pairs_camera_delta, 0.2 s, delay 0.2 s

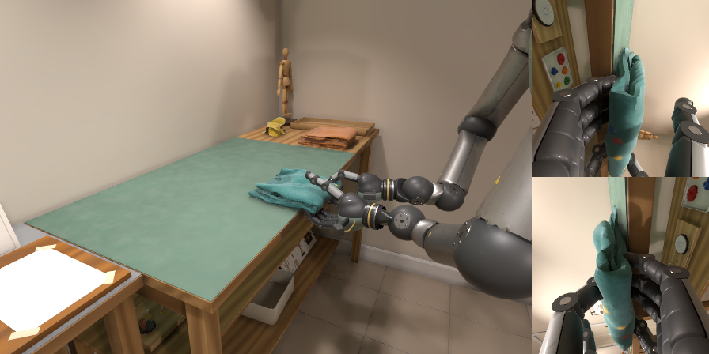R 181 32 938, -94 -2 35, 10 94 32, 8, tips 0 -16 147, 23 12 147, 0 10 143, -23 13 147. L 122 71 842, -77 -12 62, -11 -94 -31, 72, tips 0 78 144, 23 -11 146, 0 -11 146, -23 -12 147. Base. Camera 1207, -1 -93 -36

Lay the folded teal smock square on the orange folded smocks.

R: position x=+0 y=+0 z=+0 rotation rx=+0.1 ry=+0.0 rz=+0.1 grip=-8 thumb thumb_x=+0 thumb_y=+20 thumb_z=-10 index index_x=+0 index_y=-1 index_z=+0 middle middle_x=+0 middle_y=-13 middle_z=-4 ring ring_x=+0 ring_y=-2 ring_z=-1 | L: position x=+1 y=-2 z=+0 rotation rx=+0.0 ry=+0.0 rz=+0.1 grip=-16 thumb thumb_x=+0 thumb_y=-9 thumb_z=+2 index index_x=+0 index_y=+0 index_z=-1 middle middle_x=+0 middle_y=+13 middle_z=-6 ring ring_x=+0 ring_y=+1 ring_z=+1 | base forward=+0 left=+0 turn_left=+0.0
